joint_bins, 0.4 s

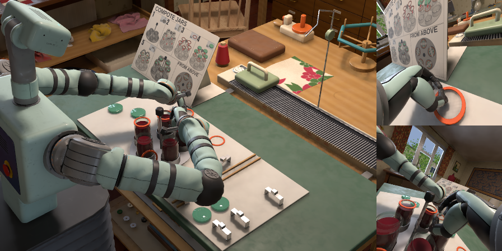R joints 60 49 -64 101 94 -20 10, 493 7 155, -4 61 -79, 63 63 45, 9, tips 15 24 91, 15 55 92, 5 36 62. L joints 66 23 -60 42 40 -65 130, 710 196 11, 35 -23 -91, -57 -82 -1, 0, tips 15 -30 90, 16 -44 91, 5 -36 59. Torso joints 258. Base. Camera -345 -1130 1195, 50 62 -60, 77 -63 -1

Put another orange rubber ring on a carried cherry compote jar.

128 128 128 128 129 128 127 28 128 128 128 128 128 128 128 128 128 129 140 136 155 138 104 131 0 128 130 129 128 126 130 128 128 127 128 128 128 128
